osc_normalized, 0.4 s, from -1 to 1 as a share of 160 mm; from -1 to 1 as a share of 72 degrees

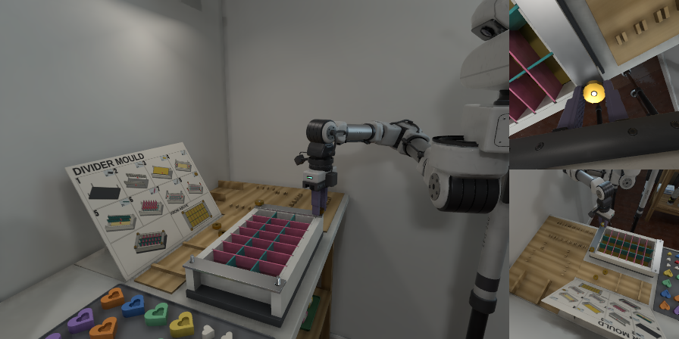R 557 -50 89, 0 0 -100, -29 -96 0, 27. Base. Camera 401 711 397, 42 -88 -24, -91 -42 -3

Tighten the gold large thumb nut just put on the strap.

[-0.005, -0.007, 0.000, 0.000, 0.001, -0.235, 0.61, 0.000, 0.000, 0.000]
